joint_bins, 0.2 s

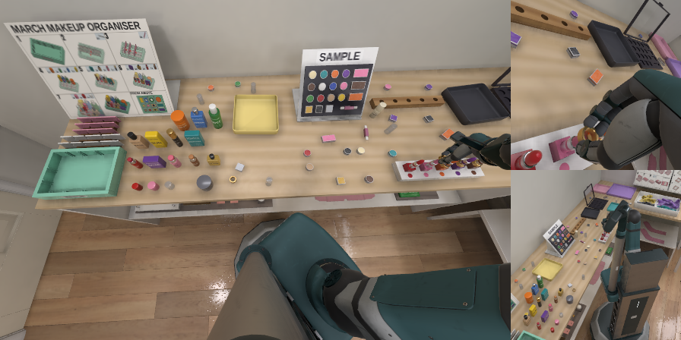R joints -3 11 115 17 0, 581 38 105, 0 0 -100, 100 4 0, 15, tips 14 31 124, 21 61 125, 4 62 125. Torso joints 480. Base. Head 52 69. Camera -25 217 606, 23 28 -93, 78 -62 0

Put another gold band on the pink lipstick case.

128 129 129 127 128 1 128 128 128 128 128 128 128 128 128 128 128 128 128 128 128
